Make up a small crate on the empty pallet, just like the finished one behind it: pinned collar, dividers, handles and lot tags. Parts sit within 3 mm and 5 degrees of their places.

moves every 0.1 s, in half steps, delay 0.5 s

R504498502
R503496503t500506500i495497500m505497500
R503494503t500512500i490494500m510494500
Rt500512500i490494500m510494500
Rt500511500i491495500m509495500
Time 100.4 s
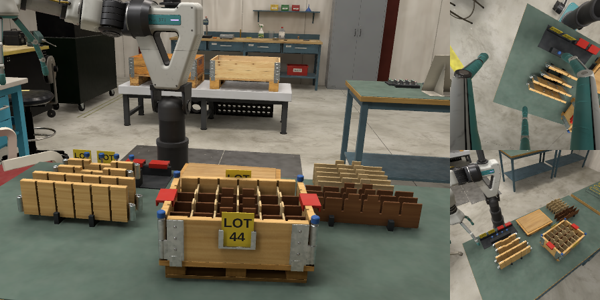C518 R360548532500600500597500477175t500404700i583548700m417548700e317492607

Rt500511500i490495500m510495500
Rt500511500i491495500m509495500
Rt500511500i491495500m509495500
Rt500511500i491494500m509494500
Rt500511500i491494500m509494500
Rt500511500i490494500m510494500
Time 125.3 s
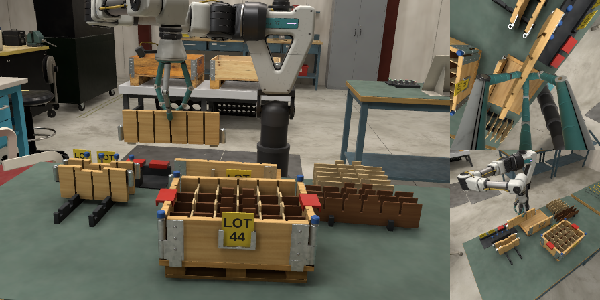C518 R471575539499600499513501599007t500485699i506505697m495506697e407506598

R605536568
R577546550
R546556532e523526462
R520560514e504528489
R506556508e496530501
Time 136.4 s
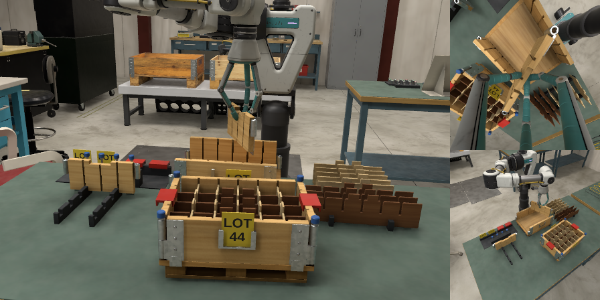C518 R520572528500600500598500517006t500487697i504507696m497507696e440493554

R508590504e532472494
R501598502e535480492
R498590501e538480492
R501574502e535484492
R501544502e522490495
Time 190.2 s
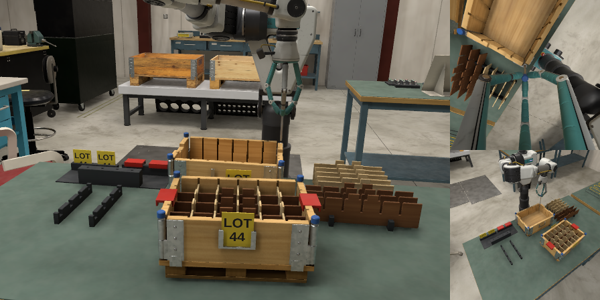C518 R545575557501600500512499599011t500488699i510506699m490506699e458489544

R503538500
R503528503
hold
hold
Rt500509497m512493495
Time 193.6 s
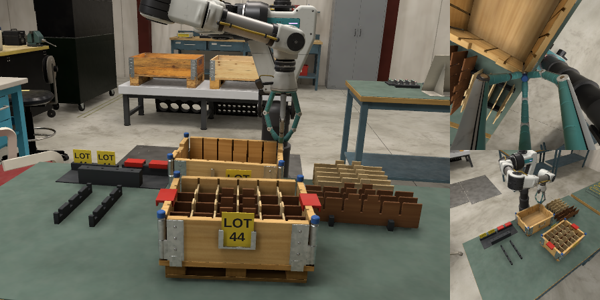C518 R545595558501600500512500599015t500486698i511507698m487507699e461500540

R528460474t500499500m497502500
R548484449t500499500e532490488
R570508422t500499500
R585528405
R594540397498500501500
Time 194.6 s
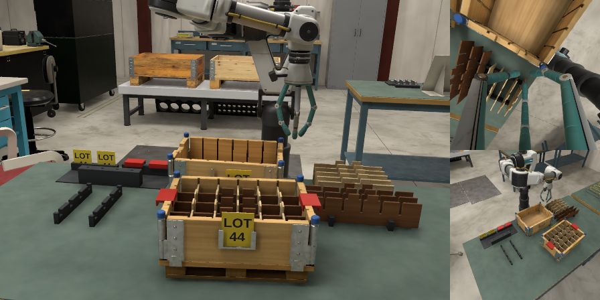C518 R557590544501600501512499599026t500480699i516509699m483510699e473499536

R578538413
R561530433
R539520456
R520510478
R509502492497500500500
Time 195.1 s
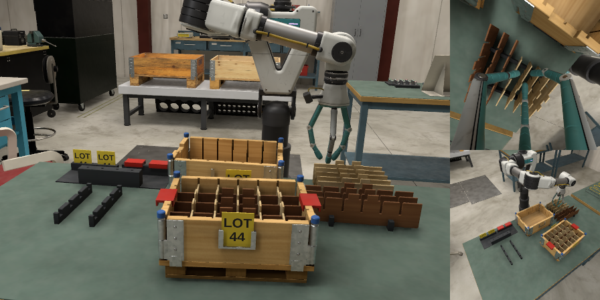C518 R577600521500600501512499599027t500480699i517510700m483510699e493508532

hold
hold
hold
R503520503
R504540505t500502500i498498500m502499500
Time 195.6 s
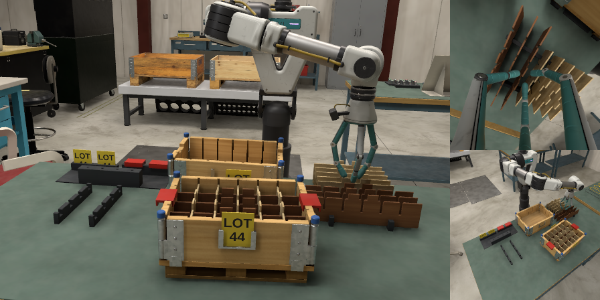C518 R587605509500600501512499599027t500480699i517510700m483510699e503513531

R504556505t500503499i495497498m504498499
R503554503t500501500i498499500m501499500
R503536503t500504500i496498500m504498500
R501518502t500503501
R501504502t500504500i496498500
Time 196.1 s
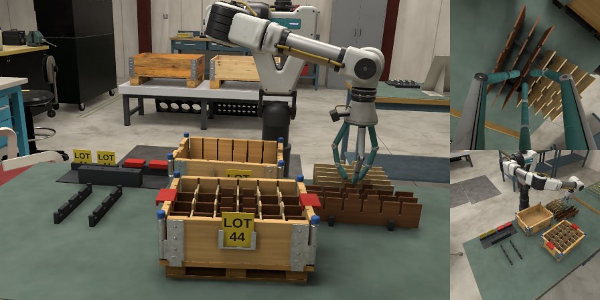C518 R587608509500600500512500599026t500481699i517510700m483510699e503514531

Rt500504500i496498500m503498500
Rt500505500i496498500m503498500
Rt500504500i496497500m503498500
Rt500504500i496497500m504498500
Rt500499500i500499500
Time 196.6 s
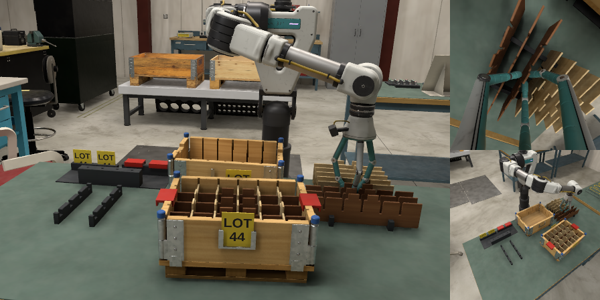C518 R587616509500600500512500599014t500486699i511507699m488507699e504518531

Ri501500500m504498500
Rm504497500
Rt500501500m504497500
Rt500503499i496498499m502498499
Rt500507497i491495496m506496496
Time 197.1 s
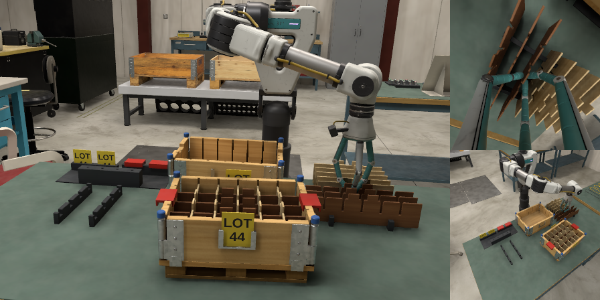C518 R587616509500600500512500599005t500490700i507505700m493505699e504518531

Rt500509496i489493495m509494495
Rt500508497
R503494503
R503476503t500507498
R503450503
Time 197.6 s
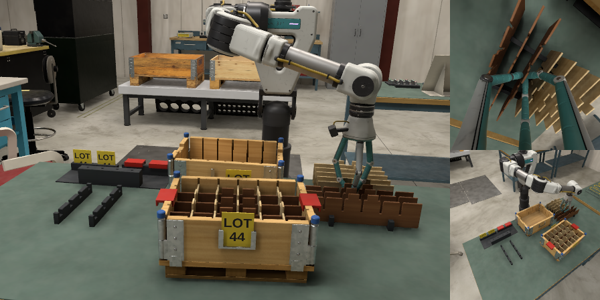C518 R587616509500600500512500599002t500490699i506504699m496503699e504518531

R503412500
R503380500
R501362502
R498362504
R488382508
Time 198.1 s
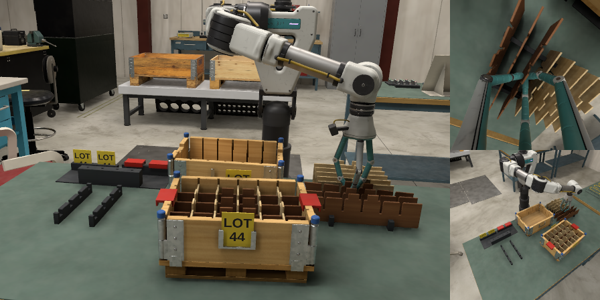C518 R587613509500600500513500599001t500490699i505503699m496503699e504517531

R471408509
R432438516
R392458521498500501500e391464514
R361474528
R348484531
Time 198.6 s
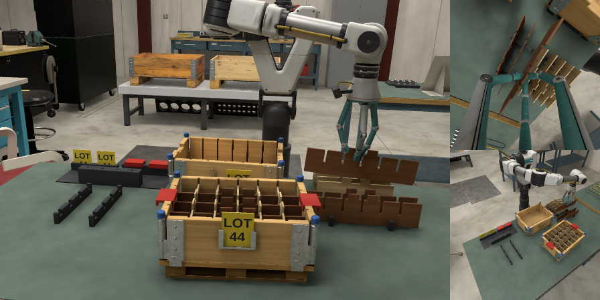C518 R586587509500600500513500599001t500490699i505503699m496503699e501502532

R344490532
R344492532
R344492532498500501500
R347492533
R347492533e364498584
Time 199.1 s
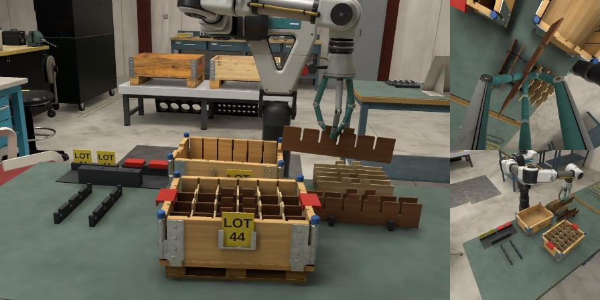C518 R564578513500600498512502599001t500490699i505503699m496503699e478495535

R348492531
R353494530
R361498531
R390508525500500503500
R423514518
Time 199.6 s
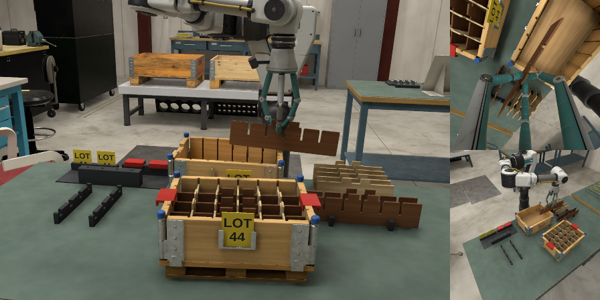C518 R531577519501600497512503599001t500490699i505503699m496503699e447495549

R461512510
R485506504
hold
hold
hold
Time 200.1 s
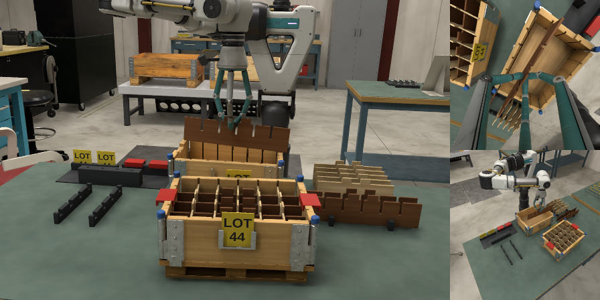C518 R503577525500600497513503599001t500490699i505503699m496503699e425498567

R503504503500498497500
R501510502499498496500
hold
R500504503
hold
hold
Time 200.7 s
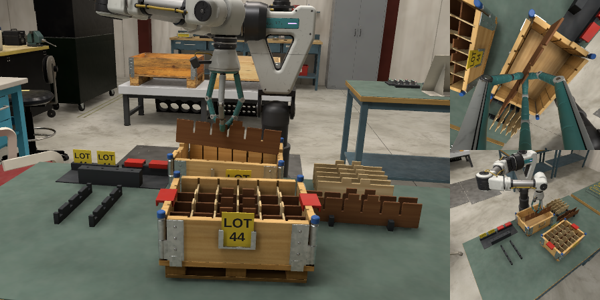C518 R501578525500600497512503599001t500490699i505503699m496503699e424498569

hold
R504500502
R504502499
R503512500
R504522502
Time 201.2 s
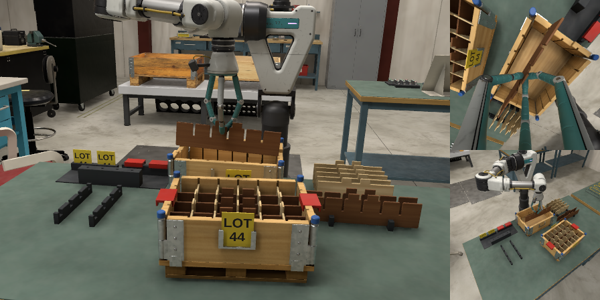C518 R501580525501600497512503599001t500490699i505503699m496503699e423500570

R505522503
R505516503
R505512503
R505514503
R503514503
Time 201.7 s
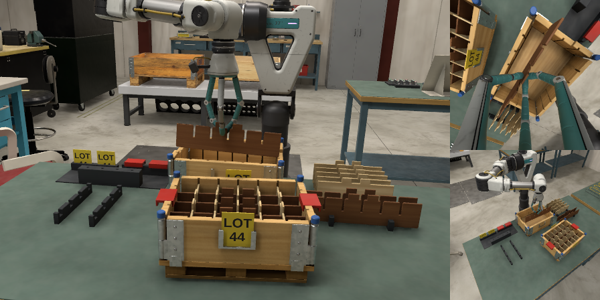C518 R501582525502600497512503599001t500490699i505503699m496503699e423501570

R501514502
hold
hold
hold
hold
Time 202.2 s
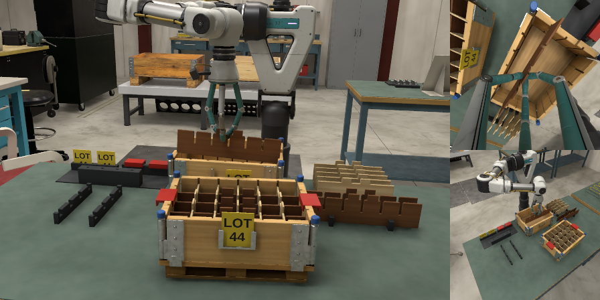C518 R502586525501600497512503599001t500490699i505503699m496503699e423502569

R500496503499500493500
R497498503498500488500
R497512503e481508527
R498530501
R501548502
R503556500
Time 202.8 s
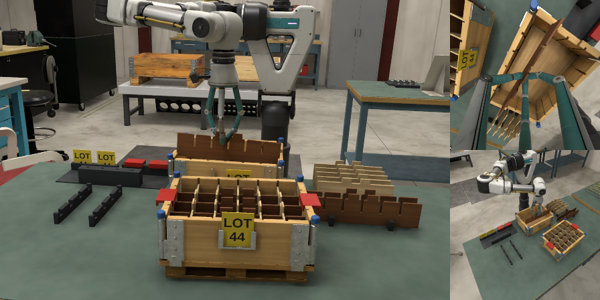C518 R501587525502600497512503599001t500490699i505503699m496503699e423503569

R503560503
R503558503
R503548503
R504534502t500506498i493496497m507496497
R501518502t500502499i498499499m502499499
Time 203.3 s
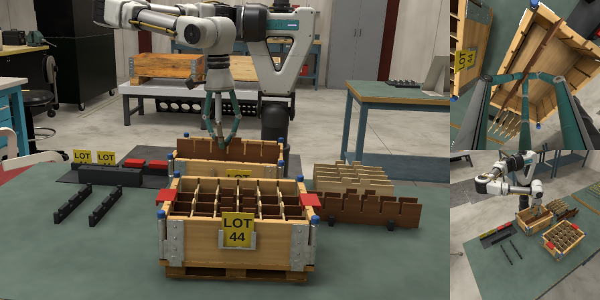C518 R501593525507600496512503599001t500490699i505503699m496503699e421506572

Rt500499500i501500500m499500500
Rt500499500i501500500m499500500
Rt500498500i502501500m498501500
Rt500498500i502501500m498501500
R504498502t500494500i506503500m493504500
